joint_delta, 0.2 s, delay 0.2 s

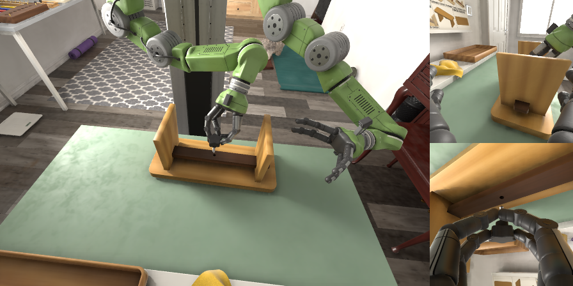R joints -50 -30 85 51 14 -136 48, 422 -11 121, 39 -42 -82, 73 68 0, 0, tips 19 -9 141, 18 3 140, -18 25 146, -18 -23 146. L joints 29 41 25 1 146 -158 42, 554 213 170, 0 -100 0, -100 0 0, 126, tips 18 91 135, 18 -91 136, -18 -91 136, -18 91 136. Torso joints 708. Base. Camera 839 -133 572, -65 17 -74, 21 98 4

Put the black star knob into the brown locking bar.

R500502481499488524494510t500496501i500505502m500484495r500517494 Lt500499501i500501501m500501501r500499501 B500500500
